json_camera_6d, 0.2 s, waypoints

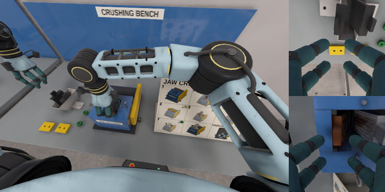R -146 58 423, 0 61 79, 13 -79 60, 32, tips 19 -24 131, 19 24 131, -19 24 131, -19 -24 131. L -530 -63 478, -3 74 67, 99 11 -8, 19, tips 19 18 131, 19 -18 131, -19 -17 131, -19 18 131. Camera 546, 0 -61 -80
{"right": {"position": [-0.146, 0.058, 0.423], "rotation": [-0.992, -0.102, 0.076, 0.127, -0.787, 0.604], "gripper": 0.032, "thumb": [0.019, -0.024, 0.131], "index": [0.019, 0.024, 0.131], "middle": [-0.019, 0.024, 0.131], "ring": [-0.019, -0.024, 0.131]}, "left": {"position": [-0.530, -0.063, 0.478], "rotation": [0.135, -0.666, 0.734, 0.990, 0.110, -0.082], "gripper": 0.019, "thumb": [0.019, 0.018, 0.131], "index": [0.019, -0.018, 0.131], "middle": [-0.019, -0.017, 0.131], "ring": [-0.019, 0.018, 0.131]}}

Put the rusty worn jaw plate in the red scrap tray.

{"right": {"position": [-0.146, 0.061, 0.429], "rotation": [-0.992, -0.100, 0.075, 0.126, -0.787, 0.604], "gripper": 0.033, "thumb": [0.019, -0.024, 0.131], "index": [0.019, 0.024, 0.131], "middle": [-0.019, 0.024, 0.131], "ring": [-0.019, -0.024, 0.131]}, "left": {"position": [-0.531, -0.063, 0.478], "rotation": [0.135, -0.666, 0.734, 0.990, 0.111, -0.082], "gripper": 0.019, "thumb": [0.019, 0.018, 0.131], "index": [0.019, -0.018, 0.131], "middle": [-0.019, -0.017, 0.131], "ring": [-0.019, 0.018, 0.131]}}
